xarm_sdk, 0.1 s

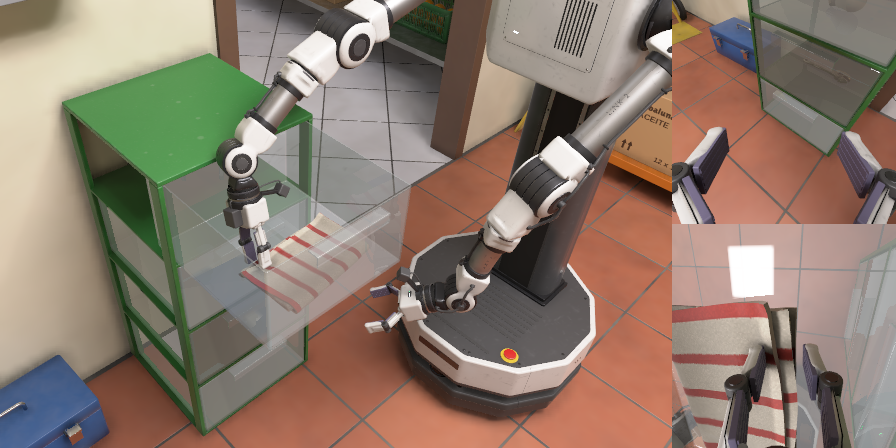R 711 -220 688, 7 31 -95, 7 -95 -31, 35. L 508 -74 498, 55 -70 -45, -79 -61 0, 96. Camera 1257 534 1580, -54 -53 -65, -72 69 4
right.set_servo_cartesian([711.1, -219.9, 688.3, -162.1, -4.7, 2.6])
right.set_gripper_position(312)
left.set_servo_cartesian([508.2, -73.6, 497.7, 179.6, -63.0, -51.7])
left.set_gripper_position(850)

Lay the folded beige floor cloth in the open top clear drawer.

right.set_servo_cartesian([711.5, -218.7, 683.7, -162.2, -4.9, 2.5])
left.set_servo_cartesian([507.8, -73.6, 498.0, 179.5, -63.1, -51.6])
